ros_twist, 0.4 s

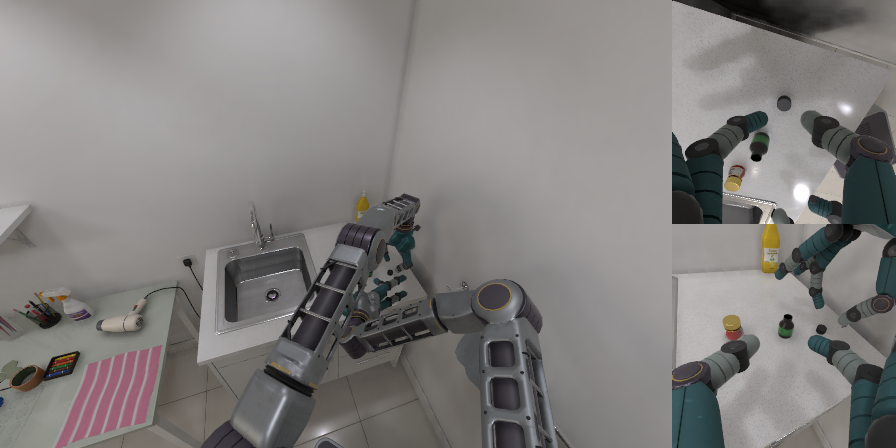R 747 263 109, 91 26 -34, 31 -94 13, 72, tips 0 -51 232, 37 161 210, 0 49 234, -37 164 207. L 934 194 85, 1 4 -100, -50 -87 -3, 48, tips 0 40 232, 37 -164 207, 0 -37 234, -37 -164 206. Camera 56 40 1056, 67 35 -65, 46 -89 0

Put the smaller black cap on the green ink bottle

right_twist: {linear: {x: 0.056, y: -0.030, z: -0.025}, angular: {x: 0.01, y: 0.00, z: 0.07}}
right_gripper: {position: 0.072}
right_thumb: {thumb_x: 0.000, thumb_y: 0.000, thumb_z: 0.000}
right_index: {index_x: 0.000, index_y: 0.000, index_z: 0.000}
right_middle: {middle_x: 0.000, middle_y: 0.000, middle_z: 0.000}
right_ring: {ring_x: 0.000, ring_y: 0.000, ring_z: 0.000}
left_twist: {linear: {x: 0.000, y: -0.002, z: -0.005}, angular: {x: 0.00, y: 0.00, z: 0.00}}
left_gripper: {position: 0.048}
left_thumb: {thumb_x: 0.000, thumb_y: 0.000, thumb_z: 0.000}
left_index: {index_x: 0.000, index_y: 0.000, index_z: 0.000}
left_middle: {middle_x: 0.000, middle_y: 0.000, middle_z: 0.000}
left_ring: {ring_x: 0.000, ring_y: 0.000, ring_z: 0.000}
